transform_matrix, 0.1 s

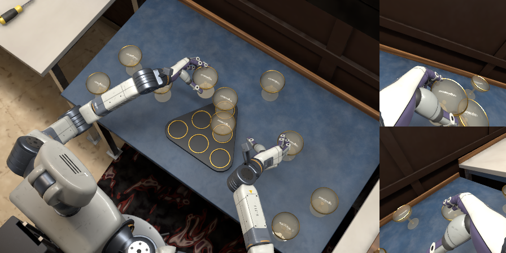R 633 -248 927, 58 56 -59, 69 -73 -1, 96, tips 15 -12 123, 21 103 125, 4 106 125, -13 107 122, -28 104 102. L 673 66 923, 37 -73 -58, -89 -45 -1, 82, tips 15 4 125, 20 -96 127, 4 -91 126, -12 -92 122, -28 -93 108. Base. Camera 39 -521 2560, 26 28 -92, 65 -76 -5
right matrix: 0.432 0.687 0.584 0.633 0.401 -0.726 0.559 -0.248 0.808 -0.008 -0.589 0.927; gripper: 0.096; thumb: 0.015 -0.012 0.123; index: 0.021 0.103 0.125; middle: 0.004 0.106 0.125; ring: -0.013 0.107 0.122; little: -0.028 0.104 0.102
left matrix: 0.258 -0.891 0.373 0.673 -0.516 -0.454 -0.727 0.066 0.817 -0.005 -0.577 0.923; gripper: 0.082; thumb: 0.015 0.004 0.125; index: 0.020 -0.096 0.127; middle: 0.004 -0.091 0.126; ring: -0.012 -0.092 0.122; little: -0.028 -0.093 0.108
base: 0.000 0.000 0.000

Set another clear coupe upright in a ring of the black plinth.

right matrix: 0.462 0.628 0.626 0.646 0.372 -0.778 0.506 -0.291 0.805 0.000 -0.593 0.924; index: 0.022 0.106 0.124; little: -0.027 0.104 0.102
left matrix: 0.270 -0.887 0.374 0.624 -0.520 -0.462 -0.719 0.047 0.810 0.000 -0.586 0.913; gripper: 0.067; thumb: 0.016 -0.008 0.127; index: 0.021 -0.092 0.127
